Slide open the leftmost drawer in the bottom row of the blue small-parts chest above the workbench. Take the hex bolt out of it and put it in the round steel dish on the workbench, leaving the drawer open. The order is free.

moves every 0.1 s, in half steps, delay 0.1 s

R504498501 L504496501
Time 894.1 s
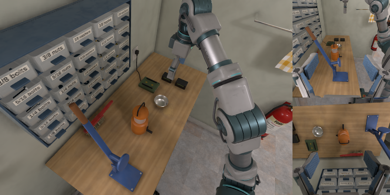C551 R540592359500600500451500413096e572577297 L463601233546511588588504453096e470661154

B500497499
B499489497
B497478495
B496467493
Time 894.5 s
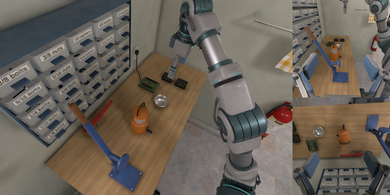C551 R543591362501600501450501413096e575577301 L465601237547510587588503452096e472660159

B495457490
B493449488
B492443486
B492439485
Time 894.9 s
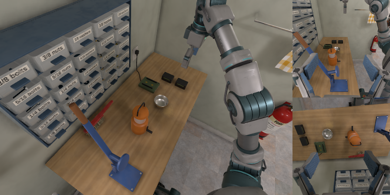C551 R565592386500600500447500415096e592577320 L482601263551511585586504448096e483660181

B492436484
B491435484
B491437484
B491438484
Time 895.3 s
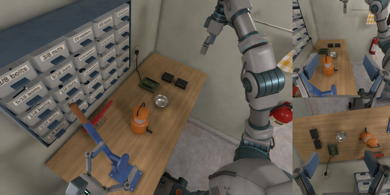C551 R587592406500600500443500418096e613577341 L499601287554511583583503445096e498660208

L501498494 B492442486
B493448488
B494455489
B496465491
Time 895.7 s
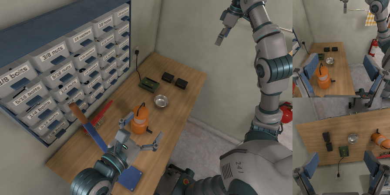C551 R611592427500600500440500420096e631577358 L518600312558512581581504442096e512661229

B497475494
B498486496
hold
hold
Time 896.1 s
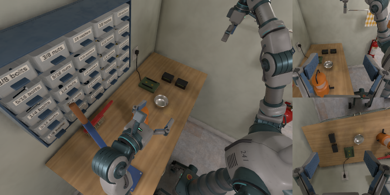C551 R615592430500600500439500421096e637577362 L521600316559512580580504441096e516661235

hold
hold
hold
hold
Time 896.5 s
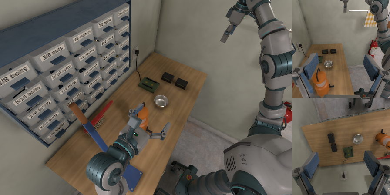C551 R614591428501600501439501421096e637577363 L520601314559511580580503441096e516661236

R509500504 L488504500494480499460 B500500500
L461516489489458496460
L434528476483438495460
L416538468478424494500
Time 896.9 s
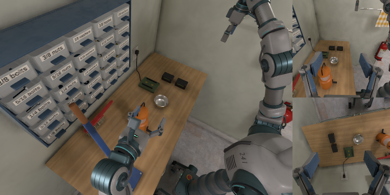C551 R614592429500600500439500421096e637577363 L509606312528519594596496472055e519660224

L403542462476414494500
L397546461476412494500
L398546459476414494500
L404548460476416492500
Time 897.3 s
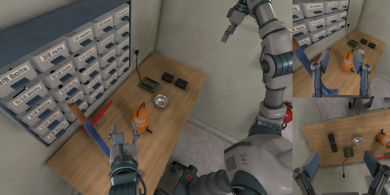C551 R614592428500600500439500421096e637577363 L487617303469535588593492535054e526655206

L407548461476418494500
L407548463476420494500
L407548463481428496500
L406546470483440497500
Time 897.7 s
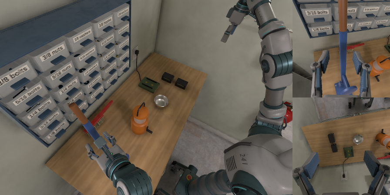C551 R614592429500600500439500421096e637577363 L468626296434548558565497576054e525653208

L409550492487460496500
L414552519493480495500
L425550541495492495500
L439542551495496497500
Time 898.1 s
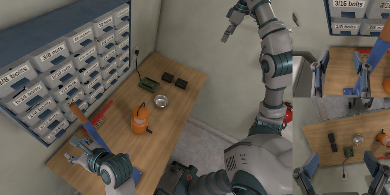C551 R614592429500600500439500421096e637577363 L447639300427554542550500587054e520655219

L456530543498498498500
L469520531498500498500
L487508515
hold
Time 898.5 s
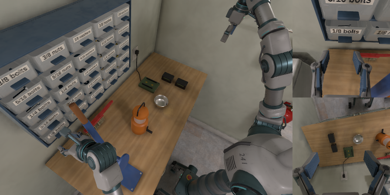C551 R614592429500600500439500421096e637577363 L441643305428556541549501587054e517656227

hold
hold
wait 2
L504494501
L507492503
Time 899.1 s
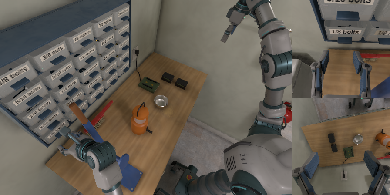C551 R614592429500600500439500421096e637577363 L441643306428556541549501587054e517656227

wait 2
L504496499
hold
L502498502
L494502509
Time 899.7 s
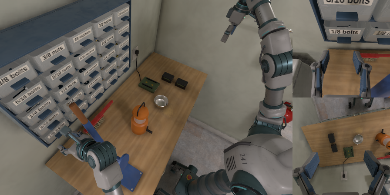C551 R614592429500600500439500421096e637577363 L441643306428556541549501587054e517656227

L483508518500500498500
L478512523
L476512523500500498500
L475510519
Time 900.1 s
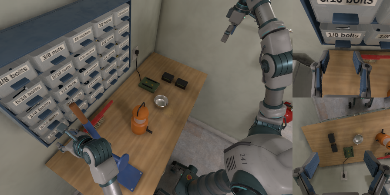C551 R614592429500600500439500421096e637577363 L436646310429557541549500587054e516657233

L481506516
L488504513
L495502507
L500498502
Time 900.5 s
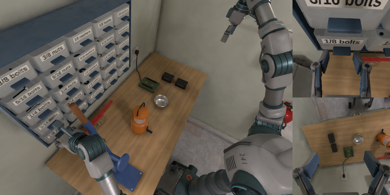C551 R614592429500600500439500421096e637577363 L432648313429557541549500587054e515657237

hold
L504496499500500500460
L504496499500500500460
L502496502500500500460
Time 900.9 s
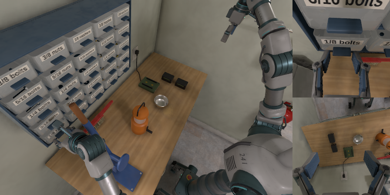C551 R614592429500600500439500421096e637577363 L432648313429557541550500587039e515657237

L502496500500498500490
L502496500500498500490
L502496500500498500490
hold
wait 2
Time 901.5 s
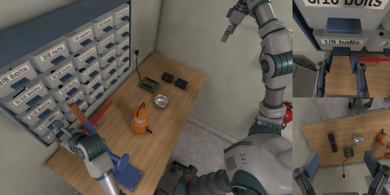C551 R614592429500600500439500421096e637577363 L432648313429557541550500587039e515657237

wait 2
L506496497
L507496496
L511496494
L517496491
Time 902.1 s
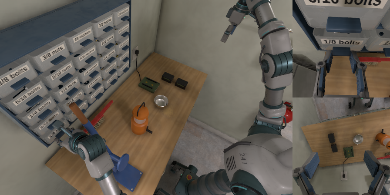C551 R614592429500600500439500421096e637577363 L433648313429557541550500587039e515657236

L520496490
L520496488
L524496487
L526496485
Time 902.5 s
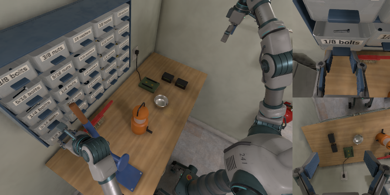C551 R614592429500600500439500421096e637577363 L437648310429557541550500587039e516658232

L529496484
L533496481
L535496481
L537496480
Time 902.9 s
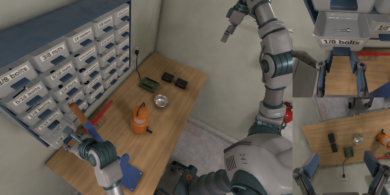C551 R614592429500600500439500421096e637577363 L443648307429557541549500587039e518659226

L537496480
L535496481
L531496484
L528496484
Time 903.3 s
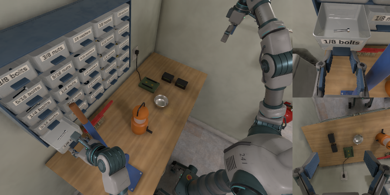C551 R614592429500600500439500421096e637577363 L451648303429557541549500587039e520659220

L522496488
L517496491
L511496494
L507496496
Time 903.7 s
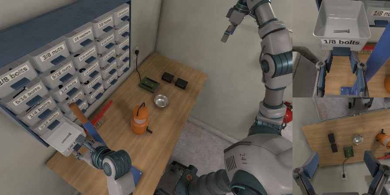C551 R614592429500600500439500421096e637577363 L454648301429557541549500587039e521659217

L506496497
hold
hold
hold
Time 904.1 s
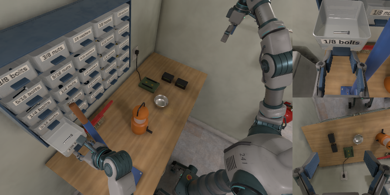C551 R614592429500600500439500421096e637577363 L454648301429557541549500587039e521659217

L502496500500500500515
L502496500500500500512
hold
hold
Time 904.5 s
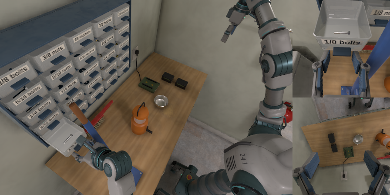C551 R614592429500600500439500421096e637577363 L454648301429557541549500587051e521659217

L504496501
L504484499500500498500
L503468493497500496500
L502450489495500495500
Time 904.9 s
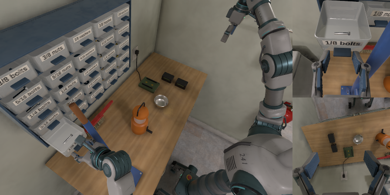C551 R614592429500600500439500421096e637577363 L453644300430559540550500587051e520658218

L501436485495500493505
L491434494494500489500
L477442509493498487500
L464460525491498485500
